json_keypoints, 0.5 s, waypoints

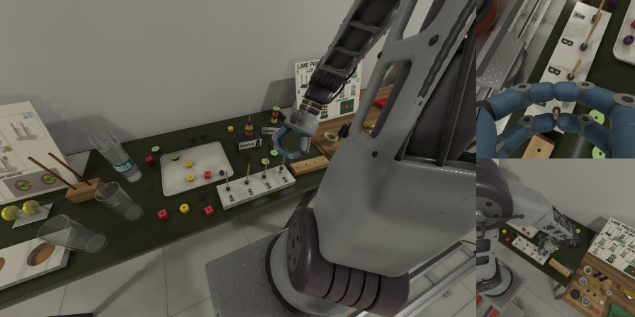R 580 -105 136, -22 48 -85, 91 42 0, 0, tips 18 -6 129, 18 5 129, -18 8 131, -18 -7 131. Base. Head -21 48. Camera 305 162 519, 62 -24 -75, -36 -93 0
{"arm": {"points": [606.9, -162.4, 238.3, 571.4, -109.6, 136.1, 589.5, -101.2, 136.1], "thumb": [18.4, -6.5, 129.4], "index": [18.4, 4.8, 129.2], "middle": [-18.4, 7.8, 130.8], "ring": [-18.4, -7.4, 131.0]}, "base": [0.0, 0.0, 0.000], "head": [-0.369, 0.844]}

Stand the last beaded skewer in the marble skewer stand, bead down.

{"arm": {"points": [607.6, -163.7, 220.7, 572.0, -111.0, 118.4, 590.3, -102.5, 118.5], "thumb": [18.4, -3.0, 127.3], "index": [18.4, -1.8, 125.3], "middle": [-18.4, -2.1, 125.1], "ring": [-18.4, 1.8, 124.3]}}
